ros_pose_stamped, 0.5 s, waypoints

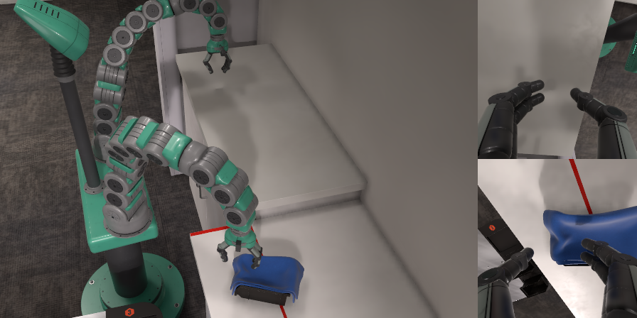R 344 -651 123, 1 0 -100, 88 -48 1, 73, tips 0 -46 145, 12 45 147, -12 44 147. L 557 244 254, 0 0 -100, -100 2 0, 40, tips 0 29 146, 12 -28 146, -12 -28 147. Camera 32 -1450 1298, 26 70 -66, 94 -33 2
right_pose: {position: {x: 0.3442, y: -0.6510, z: 0.1229}, orientation: {x: 0.859, y: 0.512, z: 0.002, w: 0.003}}
right_gripper: {position: 0.0732}
right_thumb: {thumb_x: 0.0000, thumb_y: -0.0458, thumb_z: 0.1454}
right_index: {index_x: 0.0115, index_y: 0.0448, index_z: 0.1465}
right_middle: {middle_x: -0.0115, middle_y: 0.0443, middle_z: 0.1466}
left_pose: {position: {x: 0.5570, y: 0.2437, z: 0.2539}, orientation: {x: 0.701, y: -0.713, z: -0.001, w: 0.000}}
left_gripper: {position: 0.0397}
left_thumb: {thumb_x: 0.0000, thumb_y: 0.0288, thumb_z: 0.1457}
left_index: {index_x: 0.0115, index_y: -0.0281, index_z: 0.1464}
left_middle: {middle_x: -0.0115, middle_y: -0.0279, middle_z: 0.1466}

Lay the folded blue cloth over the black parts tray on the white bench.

right_pose: {position: {x: 0.4004, y: -0.6627, z: 0.1941}, orientation: {x: 0.857, y: 0.515, z: 0.003, w: -0.002}}
right_gripper: {position: 0.0726}
right_thumb: {thumb_x: 0.0000, thumb_y: -0.0457, thumb_z: 0.1455}
right_index: {index_x: 0.0115, index_y: 0.0448, index_z: 0.1467}
right_middle: {middle_x: -0.0115, middle_y: 0.0446, middle_z: 0.1464}
left_pose: {position: {x: 0.5572, y: 0.2435, z: 0.2540}, orientation: {x: 0.701, y: -0.713, z: -0.001, w: 0.000}}
left_thumb: {thumb_x: 0.0000, thumb_y: 0.0294, thumb_z: 0.1457}
left_index: {index_x: 0.0115, index_y: -0.0284, index_z: 0.1464}
left_middle: {middle_x: -0.0115, middle_y: -0.0281, middle_z: 0.1467}
